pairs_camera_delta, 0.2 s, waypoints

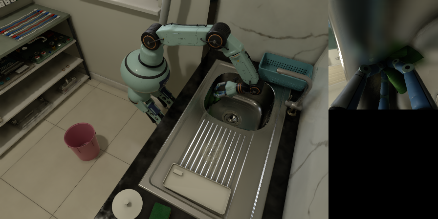R 311 -116 1335, -74 4 67, 23 95 20, 6, tips 0 0 146, 9 12 147, -12 12 142. Base. Camera 1714, -1 -64 -77

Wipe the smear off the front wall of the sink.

position x=-5 y=-3 z=-12 rotation rx=+0.2 ry=+0.1 rz=+0.3 grip=+9 thumb thumb_x=+0 thumb_y=+23 thumb_z=-16 index index_x=-28 index_y=-24 index_z=-24 middle middle_x=+12 middle_y=-12 middle_z=-9 | base forward=+0 left=+0 turn_left=+0.0
